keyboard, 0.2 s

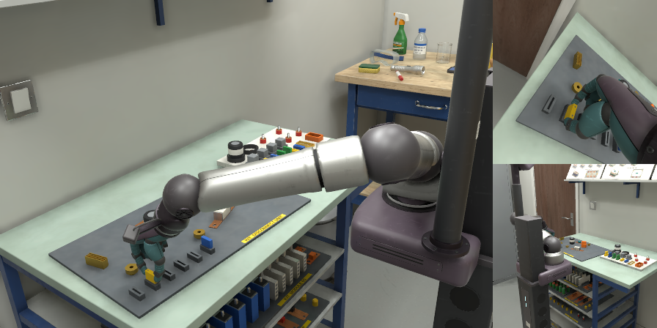R -220 611 824, 0 100 0, -75 0 66, 13, tips 15 27 124, 16 66 125, 7 44 65, -10 41 57, -21 40 52. Base. Camera 654, -2 41 91, 100 4 0

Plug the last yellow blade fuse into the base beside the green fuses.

> d1 r23 w7 x13 ring 0 1 -1 little 0 1 -1
